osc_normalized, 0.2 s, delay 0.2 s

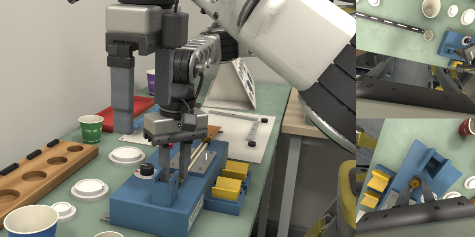R 340 148 906, 0 0 -100, 70 71 0, 29. L 302 393 1112, 0 0 -100, 0 -100 0, 110. Base. Camera 122 837 1261, 28 -90 -32, -95 -31 4

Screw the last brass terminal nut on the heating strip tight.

[0.002, 0.000, 0.000, 0.000, 0.000, -0.004, 0.67, 0.000, 0.000, 0.000, 0.000, 0.000, 0.000, -1.00, 0.000, 0.000, 0.000]
